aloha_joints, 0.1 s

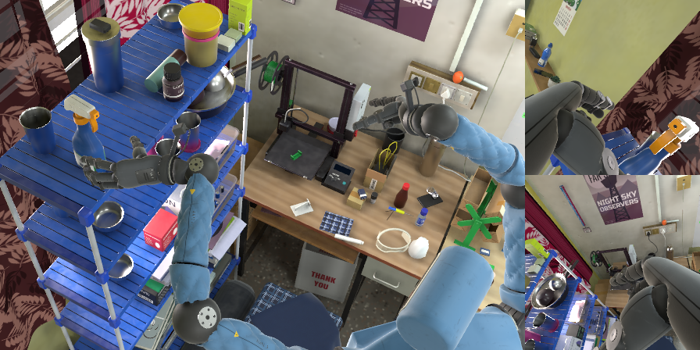R joints 138 10 -77 65 -93 97 -49, 484 6 199, 46 66 -60, 64 -71 -29, 71, tips 17 -13 122, 29 104 124, 6 44 75, -13 40 67. L joints -30 129 52 79 48 -88 149, 549 581 158, 87 37 -31, 39 -92 0, 96, tips 17 13 122, 29 -106 124, 6 -107 125, -18 -107 121. Torso joints 744. Camera -377 593 1198, 59 -23 -78, -30 -95 6
[-0.518, 2.257, 0.907, 1.378, 0.831, -1.534, 2.594, 1.00, 0.017, 0.013, 0.122, 0.029, -0.106, 0.124, 0.006, -0.107, 0.125, -0.018, -0.107, 0.121, 2.408, 0.166, -1.340, 1.143, -1.627, 1.692, -0.848, 0.74, 0.017, -0.013, 0.122, 0.029, 0.104, 0.124, 0.006, 0.044, 0.075, -0.013, 0.040, 0.067, 0.744]

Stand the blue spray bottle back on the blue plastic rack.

[-0.515, 2.259, 0.908, 1.377, 0.834, -1.537, 2.589, 1.00, 0.017, 0.013, 0.122, 0.029, -0.106, 0.124, 0.006, -0.107, 0.125, -0.018, -0.107, 0.121, 2.408, 0.164, -1.341, 1.141, -1.627, 1.691, -0.848, 0.73, 0.017, -0.013, 0.121, 0.029, 0.106, 0.124, 0.006, 0.044, 0.074, -0.013, 0.040, 0.066, 0.744]
